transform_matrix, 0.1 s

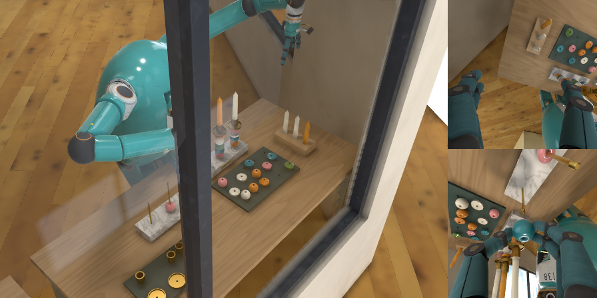R 288 -222 199, -13 40 -91, -95 -30 0, 28, tips 0 -22 146, 12 25 147, -12 22 146. L 445 367 394, 0 0 -100, 0 -100 0, 126, tips 0 75 145, 12 -74 147, -12 -74 147. Base. Camera 963 -1331 1432, -32 67 -67, 90 44 1
right matrix: 0.272 -0.954 -0.126 0.288 -0.865 -0.300 0.403 -0.222 -0.422 -0.001 -0.906 0.199; gripper: 0.028; thumb: 0.000 -0.022 0.146; index: 0.012 0.025 0.147; middle: -0.012 0.022 0.146
left matrix: 1.000 0.000 -0.001 0.445 0.000 -1.000 -0.003 0.367 -0.001 0.003 -1.000 0.394; gripper: 0.126; thumb: 0.000 0.075 0.145; index: 0.012 -0.074 0.147; middle: -0.012 -0.074 0.147
base: 0.000 0.000 0.000

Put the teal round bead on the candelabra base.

right matrix: 0.277 -0.951 -0.135 0.285 -0.865 -0.308 0.396 -0.224 -0.419 0.007 -0.908 0.193; gripper: 0.014; thumb: 0.000 -0.013 0.143; index: 0.012 0.017 0.145; middle: -0.012 0.015 0.144
left matrix: 1.000 0.000 -0.001 0.445 0.000 -1.000 -0.002 0.367 -0.001 0.002 -1.000 0.394
